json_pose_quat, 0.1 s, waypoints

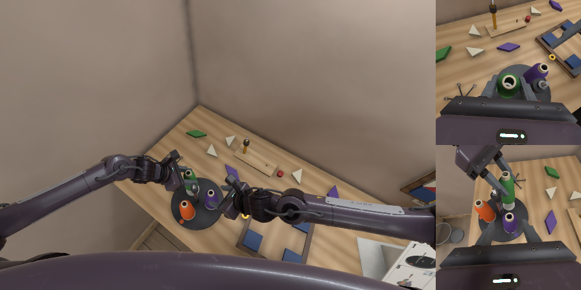R 379 26 155, 35 59 -73, 86 -52 0, 59. L 454 136 132, 32 -58 -75, -88 -48 0, 45. Base. Camera 127 7 831, 57 5 -82, 8 -100 0
{"right": {"position": [0.379, 0.026, 0.155], "rotation": [0.181, -0.810, -0.457, -0.320], "gripper": 0.059}, "left": {"position": [0.454, 0.136, 0.132], "rotation": [0.181, 0.805, -0.477, 0.304], "gripper": 0.045}, "base": [0.000, 0.000, 0.000]}

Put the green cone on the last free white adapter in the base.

{"right": {"rotation": [0.180, -0.812, -0.451, -0.323]}, "left": {"position": [0.454, 0.136, 0.097], "rotation": [0.180, 0.806, -0.474, 0.305], "gripper": 0.036}, "base": [0.000, 0.000, 0.001]}
